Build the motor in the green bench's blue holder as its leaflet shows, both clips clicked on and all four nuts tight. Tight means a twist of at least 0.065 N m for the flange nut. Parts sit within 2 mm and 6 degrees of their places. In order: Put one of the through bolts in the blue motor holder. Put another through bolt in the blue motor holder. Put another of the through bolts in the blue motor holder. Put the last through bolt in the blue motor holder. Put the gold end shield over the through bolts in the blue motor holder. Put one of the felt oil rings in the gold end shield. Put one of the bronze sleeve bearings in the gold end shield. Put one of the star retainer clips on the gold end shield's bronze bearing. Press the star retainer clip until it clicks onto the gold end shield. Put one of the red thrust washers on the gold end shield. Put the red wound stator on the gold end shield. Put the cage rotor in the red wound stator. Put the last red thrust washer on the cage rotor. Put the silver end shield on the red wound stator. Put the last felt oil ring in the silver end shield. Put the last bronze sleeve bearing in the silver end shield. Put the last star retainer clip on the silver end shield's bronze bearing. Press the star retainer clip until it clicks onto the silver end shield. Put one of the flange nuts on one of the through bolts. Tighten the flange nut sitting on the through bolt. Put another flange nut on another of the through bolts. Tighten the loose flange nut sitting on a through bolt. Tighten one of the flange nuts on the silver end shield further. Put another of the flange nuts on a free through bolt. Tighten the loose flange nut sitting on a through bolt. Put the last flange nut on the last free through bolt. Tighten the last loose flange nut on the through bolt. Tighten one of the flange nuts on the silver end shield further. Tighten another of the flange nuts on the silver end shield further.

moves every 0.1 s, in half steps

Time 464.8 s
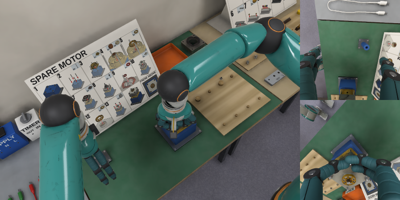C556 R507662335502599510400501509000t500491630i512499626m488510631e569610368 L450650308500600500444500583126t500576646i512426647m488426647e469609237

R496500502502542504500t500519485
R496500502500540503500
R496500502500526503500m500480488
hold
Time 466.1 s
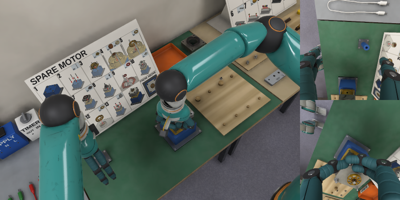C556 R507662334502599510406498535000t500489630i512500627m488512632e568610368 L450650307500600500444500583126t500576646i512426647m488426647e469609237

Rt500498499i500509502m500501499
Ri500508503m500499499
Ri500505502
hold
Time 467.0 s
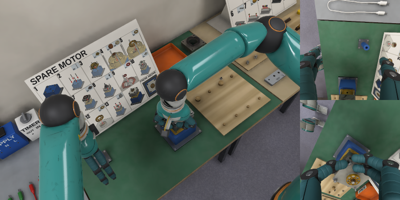C556 R507662335502599510404499527007t500487629i512511630m488512631e569610368 L450650307500600500444500583126t500576646i512426647m488426647e469609237

R501502501500478497500
R500502500500492500500
hold
hold
R501498499
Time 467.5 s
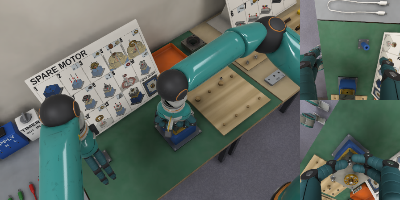C556 R507662335501599510402499520007t500487629i512511630m488512631e569610368 L450650307500600500444500583126t500576646i512426647m488426647e469609237

Rt500504500i500496500m500495499
Rt500505500i500495500
Rt500505500m500495500
Rt500502500i500495500m500499500
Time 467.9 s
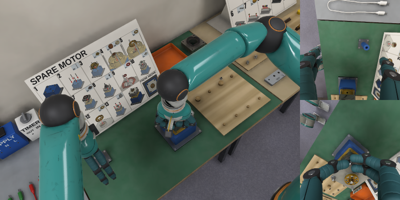C556 R507662335501599510402499520001t500490630i512507630m488509631e569610368 L450650307500600500444500583126t500576646i512426647m488426647e469609237

Rt500506495i500496497m500494496
Rt500512490i500492494m500488492
R500502500500502500500t500517486i500489491m500484489
R497500500500518500500i500491494
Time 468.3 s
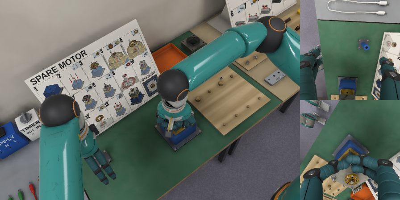C556 R507662335501599510402499521000t500491629i512501626m488510631e569610368 L450650307500600500444500583126t500576646i512426647m488426647e469609237

R496500502500534503500t500518486i500492496m500482489
R496500502502540504500
R496500502500542506500m500481488e503488497
R496500502499544504500t500519486i500493495m500480488
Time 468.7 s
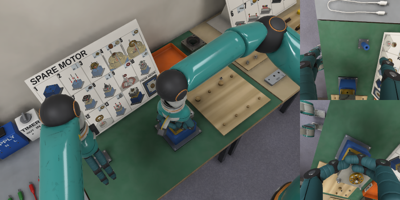C556 R507662335502599510411497546000t500491630i512499627m488511632e569609368 L450650307500600500444500583126t500576646i512426647m488426647e469609237

R496500502500540503500
R496500502500526503500
Ri500492495m500479487
hold
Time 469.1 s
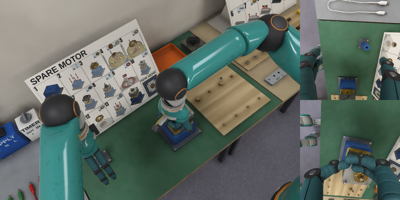C556 R507662335502599510422495563000t500492630i512499627m488510632e569608368 L450650307500600500444500583126t500576646i512426647m488426647e469609237

hold
R494502500t500510493i500496497m500489493
Rt500500499i500501500m500499500
Rt500499500i500502500m500502500
Rt500497500i500504500m500504500
Rt500496500i500504500m500505500
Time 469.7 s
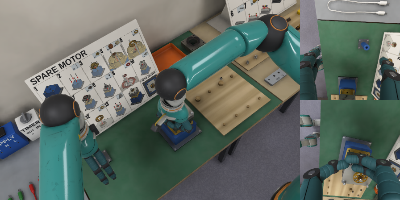C556 R506662335502599510422495563000t500490630i512500627m488511632e569608368 L450650307500600500444500583126t500576646i512426647m488426647e469609237

Ri500509501m500502499
Rt500499500i500509503m500500499
Rm500499499
Ri500504502m500499499
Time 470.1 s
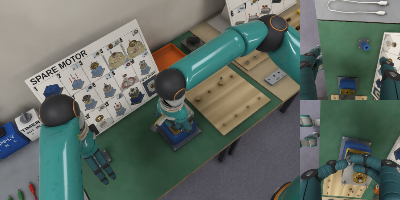C556 R506662335502599510422495563006t500487630i512509629m488513632e569608367 L450650307500600500444500583126t500576646i512426647m488426647e469609237

Rm500499499
hold
hold
R503500500500466497500m500499500
R504500498500434494500
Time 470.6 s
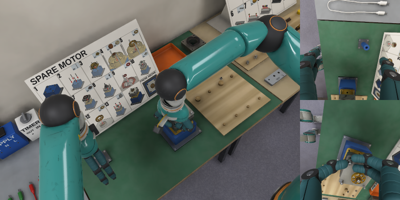C556 R507662335502599510413497549006t500488630i512511630m488512631e569609368 L450650307500600500444500583126t500576646i512426647m488426647e469609237

R504500498500422492500
R504500498500426492500e499506501
R501500499500452494500
hold
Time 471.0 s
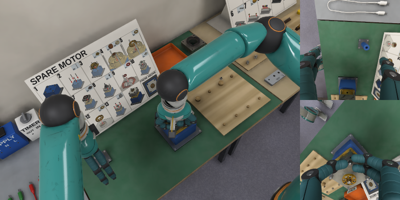C556 R507662335502599511400501508006t500488630i512511630m488511631e569610368 L450650307500600500444500583126t500576646i512426647m488426647e469609237

hold
hold
Rt500505500i500496501m500495500
hold
Rt500505500i500495500m500495500
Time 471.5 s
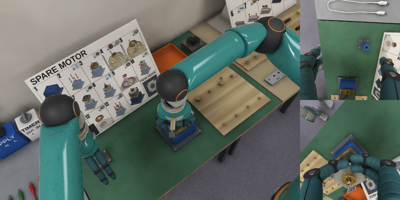C556 R507662335502599511400501508001t500490631i512508631m488509632e569611368 L450650307500600500444500583126t500576646i512426647m488426647e469609237

Rt500503497i500498498m500497498
R500502500t500510492i500493495m500491494
Rt500516487i500489492m500486490
Rt500518485i500489492m500484489
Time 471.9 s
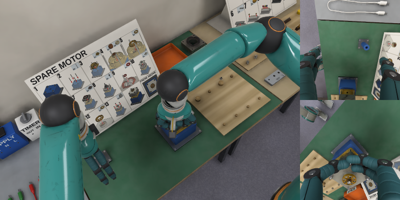C556 R507662335502599511400501508000t500491630i512500626m488510631e569611368 L450650307500600500444500583126t500576646i512426647m488426647e469609237

Rt500519485i500491495m500482489
hold
Rm500481488
Rt500519485i500493495
R497500500500508500500m500480488
R497500500500526503500
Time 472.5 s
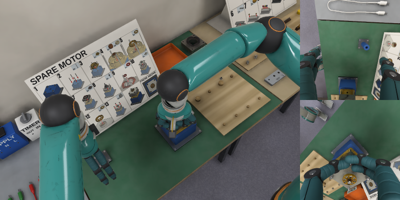C556 R507662335502599511401501510000t500491630i512499627m488510632e569610368 L450650307500600500444500583126t500576646i512426647m488426647e469609237

R497502500500538506500
R496502502500542506500
R496500502502542504500
R496500502502542504500e500488494
